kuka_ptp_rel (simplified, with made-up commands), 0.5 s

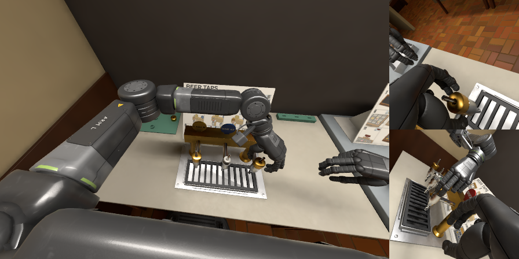R joints 108 114 -111 112 142 -72 -83, 252 -387 222, 14 38 -91, 31 86 41, 26, tips 15 26 124, 24 67 126, 7 68 126, -10 40 66, -21 39 60. L joints 84 -2 -87 91 102 -61 -33, 282 -194 196, 0 1 -100, 51 86 1, 46, tips 14 -17 124, 24 -77 126, 6 -77 126, -10 -40 66, -22 -40 58. Torso joints 320. Base. Head 7 52. Camera 76 5 623, 60 8 -80, 12 -99 -1

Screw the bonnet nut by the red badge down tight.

R: PTP_REL {A1 -0.03, A2 -0.09, A3 -0.43, A4 -0.23, A5 0.03, A6 0.12, A7 -0.41}
R: GRIP(26.4)
L: PTP_REL {A1 -0.29, A2 0.87, A3 -1.94, A4 16.07, A5 -40.07, A6 -5.34, A7 69.30}
L: GRIP(45.8)
L: SET_little({little_x 0.9, little_y 1.3, little_z 2.0})
SET_torso({t1 1.9})
